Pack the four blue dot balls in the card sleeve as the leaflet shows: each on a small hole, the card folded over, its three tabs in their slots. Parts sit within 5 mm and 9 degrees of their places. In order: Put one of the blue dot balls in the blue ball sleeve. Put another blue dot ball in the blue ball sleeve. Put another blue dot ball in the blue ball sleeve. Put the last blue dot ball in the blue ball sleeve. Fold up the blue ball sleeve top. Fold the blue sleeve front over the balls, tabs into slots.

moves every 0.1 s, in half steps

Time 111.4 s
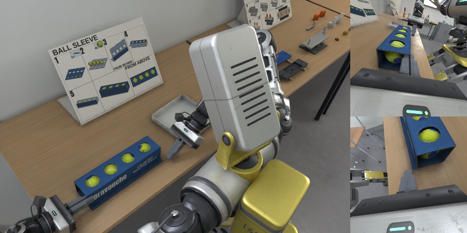C545 R505720423444567451434500575000e581641488 L449713378571514569570500428002e451674290

hold
L498502499
hold
L500502500501500498500
L500504500
hold
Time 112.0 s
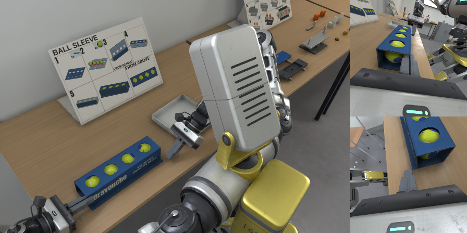C545 R506720423444567451434500575000e581641488 L449713378571514569570500428002e451674290

hold
hold
L500508500
L500512500
L500514500
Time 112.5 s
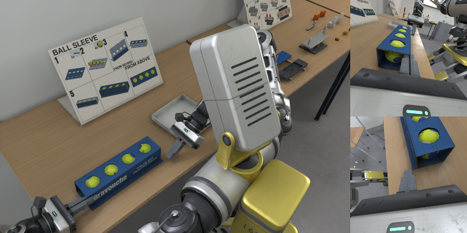C545 R506719423444567451434500575000e581641488 L449713377571513569569501428002e451674290

L499514502
L500516500
hold
L499518502
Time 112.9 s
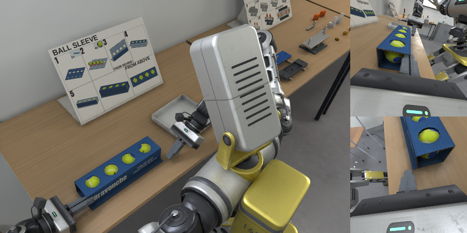C545 R506719423444567451434500575000e581641488 L449713377571512569569501428002e451674290

hold
hold
hold
L499520502
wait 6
L499518502
hold
L499516502
L499514502
hold
hold
L499512502
hold
L497510501
hold
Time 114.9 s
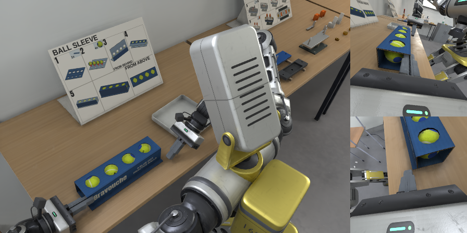C545 R506719423444567451434500575000e581641488 L449713378572512569569501428002e451675290

L497508501
hold
L500506500
L500506500496498500500
L500504500
hold
L500502500
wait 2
L500502500
hold
L500500500
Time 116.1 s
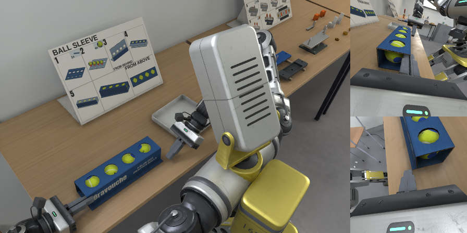C545 R505719423444567451434500575000e581641488 L449713378571512569570499428002e451674290

hold
L500500500499500502500
L500498500
hold
L500498500498500504500
